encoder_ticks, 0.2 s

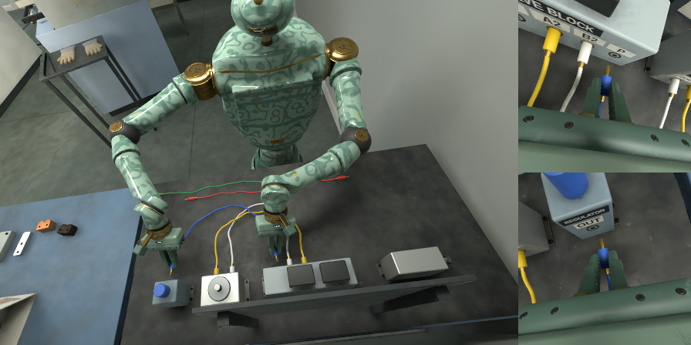R joints 89 62 -91 90 82 -64 -121, 617 -400 64, 52 -4 -85, -7 -100 0, 14. L joints 82 1 -81 71 70 -89 -75, 616 -67 65, 52 -12 -85, 8 -98 19, 13. Torso joints 296. Base. Camera 825 -45 809, -56 -5 -83, 9 99 -12
3056,2753,1016,3076,2978,1320,666,14,2979,2057,1129,2858,2843,1039,1198,13,296,0,0,2048

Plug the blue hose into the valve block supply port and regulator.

3036,2748,1020,3055,2981,1369,590,0,2966,2059,1128,2840,2820,1104,1124,0,296,0,0,2048
